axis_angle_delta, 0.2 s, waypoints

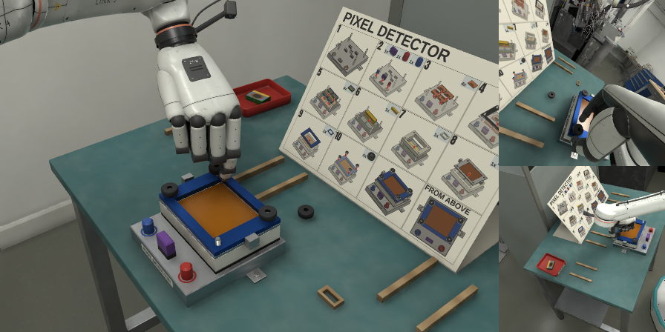R 578 -10 101, 0 0 -100, -38 -92 0, 21, tips 21 37 176, 21 97 179, 9 61 103, -14 57 93, -31 56 84. Base. Camera 68 -517 611, 61 52 -59, 64 -77 -2

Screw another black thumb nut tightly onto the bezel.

position: 0.0 0.0 0.1; rotation: 0.00 -0.01 1.00 23.7; thumb: -0.1 0.0 0.0; index: 0.0 -0.1 0.0; middle: 0.0 0.1 0.2; ring: 0.0 0.0 0.1; little: 0.0 0.0 0.0
base: 0.0 0.0 0.0
